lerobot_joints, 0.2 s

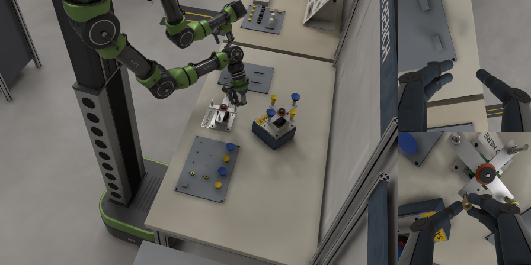R joints -54 25 68 -38 -92 -91, 446 179 150, -3 2 -100, -81 59 4, 5, tips 0 -10 144, 12 13 146, -12 10 146. L joints 59 8 86 -40 -105 -78, 237 609 121, -1 0 -100, -97 22 1, 36, tips 0 27 145, 12 -26 147, -12 -26 146. Torso joints 841. Base. Camera 709 -1020 1374, -22 61 -76, 94 35 1
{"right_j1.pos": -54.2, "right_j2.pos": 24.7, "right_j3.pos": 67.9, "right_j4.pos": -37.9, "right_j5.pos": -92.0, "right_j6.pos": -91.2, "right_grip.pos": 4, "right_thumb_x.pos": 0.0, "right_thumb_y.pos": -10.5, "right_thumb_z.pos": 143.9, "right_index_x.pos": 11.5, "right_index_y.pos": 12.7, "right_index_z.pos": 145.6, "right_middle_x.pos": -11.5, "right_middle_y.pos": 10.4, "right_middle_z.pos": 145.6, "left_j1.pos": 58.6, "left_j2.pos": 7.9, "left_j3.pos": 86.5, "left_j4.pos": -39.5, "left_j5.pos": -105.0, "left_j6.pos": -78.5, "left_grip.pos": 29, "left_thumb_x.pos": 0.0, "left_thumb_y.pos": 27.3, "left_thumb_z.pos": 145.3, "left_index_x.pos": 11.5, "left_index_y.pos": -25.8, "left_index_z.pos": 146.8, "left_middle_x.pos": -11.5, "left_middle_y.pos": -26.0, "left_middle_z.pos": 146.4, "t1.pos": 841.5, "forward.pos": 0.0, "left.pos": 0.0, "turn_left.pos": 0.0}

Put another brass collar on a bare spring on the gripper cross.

{"right_j1.pos": -53.9, "right_j2.pos": 24.8, "right_j3.pos": 66.5, "right_j4.pos": -37.4, "right_j5.pos": -90.8, "right_j6.pos": -90.7, "right_grip.pos": 0, "right_thumb_x.pos": 0.0, "right_thumb_y.pos": -5.6, "right_thumb_z.pos": 141.8, "right_index_x.pos": 11.5, "right_index_y.pos": 7.4, "right_index_z.pos": 143.8, "right_middle_x.pos": -11.5, "right_middle_y.pos": 6.4, "right_middle_z.pos": 144.1, "left_j1.pos": 58.6, "left_j2.pos": 7.9, "left_j3.pos": 86.5, "left_j4.pos": -39.5, "left_j5.pos": -105.0, "left_j6.pos": -78.5, "left_grip.pos": 28, "left_thumb_x.pos": 0.0, "left_thumb_y.pos": 27.2, "left_thumb_z.pos": 145.3, "left_index_x.pos": 11.5, "left_index_y.pos": -25.9, "left_index_z.pos": 146.7, "left_middle_x.pos": -11.5, "left_middle_y.pos": -26.1, "left_middle_z.pos": 146.4, "t1.pos": 841.4, "forward.pos": 0.1, "left.pos": -0.1, "turn_left.pos": 0.0}
